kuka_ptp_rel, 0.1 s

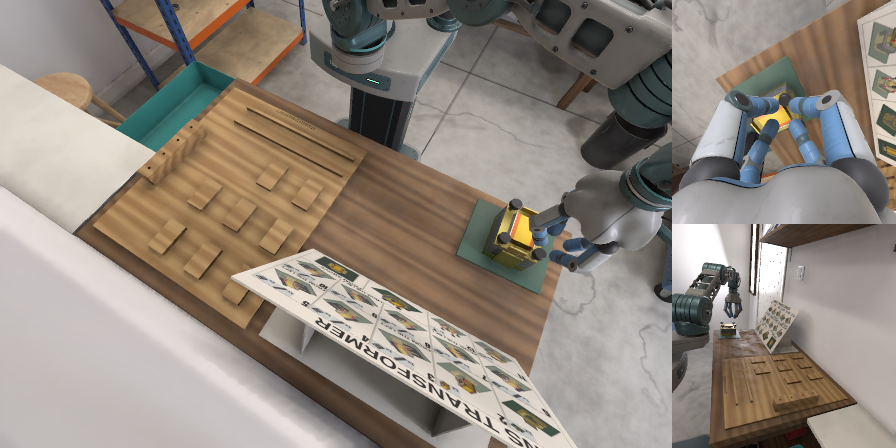R joints -23 -45 53 46 1 80 139, 403 551 137, 0 0 -100, 32 -95 0, 26, tips 0 -22 157, 22 0 157, 0 23 157, -23 0 158. Torso joints 591. Base. Camera 758 335 617, -37 -21 -91, -51 86 1

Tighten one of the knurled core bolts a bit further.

PTP_REL {A1 0.57, A2 -0.80, A3 -0.46, A4 0.41, A5 -0.20, A6 0.00, A7 -8.56}
GRIP(26.7)
